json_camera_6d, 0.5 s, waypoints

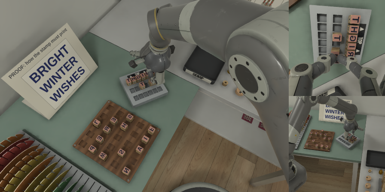R 31 -79 826, -8 44 90, -43 -83 36, 0, tips 0 -13 175, 30 124 158, 0 10 178, -30 121 160. Camera 749, 5 -49 -87
{"arm": {"position": [0.031, -0.079, 0.826], "rotation": [-0.899, 0.356, -0.255, -0.430, -0.826, 0.364], "gripper": 0.000, "thumb": [0.000, -0.013, 0.175], "index": [0.030, 0.124, 0.158], "middle": [0.000, 0.010, 0.178], "ring": [-0.030, 0.121, 0.160]}}

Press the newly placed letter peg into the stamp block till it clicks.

{"arm": {"position": [0.030, -0.074, 0.834], "rotation": [-0.899, 0.356, -0.255, -0.430, -0.826, 0.364], "gripper": 0.000, "thumb": [0.000, 0.014, 0.162], "index": [0.030, 0.115, 0.165], "middle": [0.000, -0.030, 0.153], "ring": [-0.030, 0.115, 0.165]}}
